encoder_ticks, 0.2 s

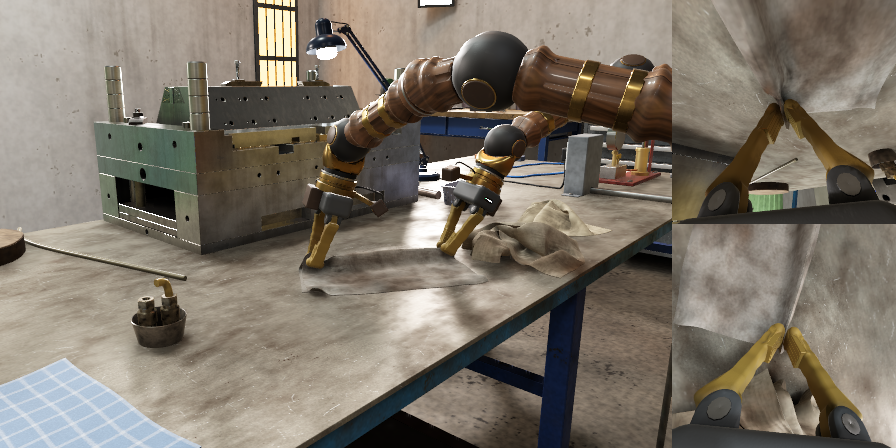R joints 106 3 61 82 102 37 17, 527 109 28, 25 43 -87, 86 -51 0, 2. L joints 110 19 33 54 121 60 -98, 653 325 26, 18 22 -96, -86 51 -5, 3. Torso joints 243. Camera -13 969 315, 67 -70 -24, -72 -69 0
3256,2084,2745,2976,3207,2467,2237,2,3303,2265,2422,2664,3426,2726,935,3,243

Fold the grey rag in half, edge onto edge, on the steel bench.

3299,2087,2770,3001,3227,2498,2252,0,3359,2276,2408,2693,3449,2767,917,5,243
